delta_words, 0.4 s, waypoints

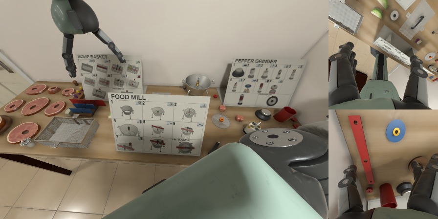R 730 505 239, -12 99 0, -99 -12 0, 126, tips 0 -75 145, 23 103 129, 0 74 146, -23 103 129. L -213 173 339, 0 100 0, 89 0 45, 126, tips 0 76 145, 23 -74 147, 0 -74 147, -23 -74 147. Base. Camera 568, 0 77 64, 100 0 0

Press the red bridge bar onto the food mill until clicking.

R right 1 down 10 away 1 tipaway 0t500500501i500500500m500500500r500500500 L right 0 B500500500
